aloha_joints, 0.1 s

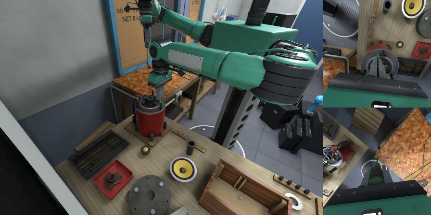R joints 115 57 -88 110 111 -107 -109, 499 -296 401, 0 0 -100, -26 -97 0, 29. L joints 99 21 -95 95 -82 87 8, 573 24 234, 0 0 -100, 91 41 0, 3. Torso joints 602. Base. Camera 837 516 602, -39 -69 -61, -88 46 4
[1.729, 0.365, -1.663, 1.664, -1.433, 1.522, 0.142, 0.03, 2.001, 1.000, -1.532, 1.920, 1.933, -1.863, -1.906, 0.26, 0.602, 0.000, 0.000, 0.000]

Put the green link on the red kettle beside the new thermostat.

[1.723, 0.367, -1.666, 1.666, -1.439, 1.518, 0.141, 0.00, 2.001, 1.000, -1.532, 1.919, 1.933, -1.864, -1.906, 0.00, 0.602, 0.000, 0.000, 0.000]
